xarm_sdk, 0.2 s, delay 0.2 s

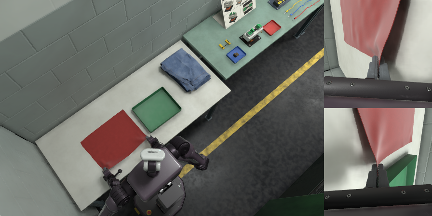R 364 -177 42, 77 -1 -64, 64 -1 77, 2. L 380 238 33, 77 -1 -64, -64 0 -77, 2. Base. Camera -140 115 2206, 27 -24 -93, -64 -77 1
right.set_servo_cartesian([363.9, -177.3, 41.7, 129.9, 0.0, 89.4])
right.set_gripper_position(14)
left.set_servo_cartesian([380.1, 237.7, 32.5, -129.8, -0.3, -90.5])
left.set_gripper_position(15)
base.move(0.0, 0.0, 0.0)

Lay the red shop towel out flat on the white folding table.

right.set_servo_cartesian([310.5, -179.0, 29.7, 130.1, 0.0, 89.4])
right.set_gripper_position(4)
left.set_servo_cartesian([324.5, 237.1, 22.2, -129.9, -0.3, -90.5])
left.set_gripper_position(0)
base.move(0.2, 0.0, 0.0)
